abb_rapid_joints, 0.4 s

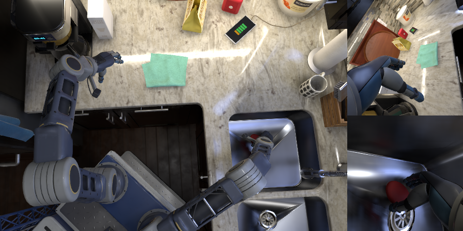R joints 13 70 2 82 53 2 -60, 797 -240 721, -17 2 -98, 98 -10 -17, 65, tips 13 0 105, 17 78 106, 3 77 105, -10 78 102. L joints 41 -2 -8 120 40 43 -74, 522 367 1159, 0 0 -100, -100 0 0, 81, tips 13 10 103, 18 -89 104, 3 -89 105, -11 -90 102. Torso joints 562. Camera 414 -28 2110, 14 13 -98, 67 -75 0
T_ROB_R: MoveAbsJ [13.3,70.1,2.0,82.0,53.1,1.8,-59.9], vmax, fine, tool0;
T_ROB_R: g_MoveTo 64.9;
T_ROB_R: Set_thumb [12.7,0.1,104.9];
T_ROB_R: Set_index [17.1,77.7,105.7];
T_ROB_R: Set_middle [3.2,77.5,105.3];
T_ROB_R: Set_ring [-10.3,77.7,102.4];
T_ROB_L: MoveAbsJ [40.9,-1.9,-7.5,119.6,40.5,43.5,-74.0], vmax, fine, tool0;
T_ROB_L: g_MoveTo 80.6;
T_ROB_L: Set_thumb [12.6,10.3,103.3];
T_ROB_L: Set_index [17.8,-89.0,104.3];
T_ROB_L: Set_middle [3.4,-89.5,105.3];
T_ROB_L: Set_ring [-10.6,-90.1,102.1];
Set_torso [562.1];

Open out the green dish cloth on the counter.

T_ROB_R: MoveAbsJ [11.1,63.7,-1.3,85.8,52.4,5.3,-58.2], vmax, fine, tool0;
T_ROB_R: g_MoveTo 64.7;
T_ROB_R: Set_thumb [12.7,0.0,104.8];
T_ROB_R: Set_index [17.1,78.6,105.6];
T_ROB_R: Set_middle [3.3,78.2,105.3];
T_ROB_R: Set_ring [-10.2,77.6,102.4];
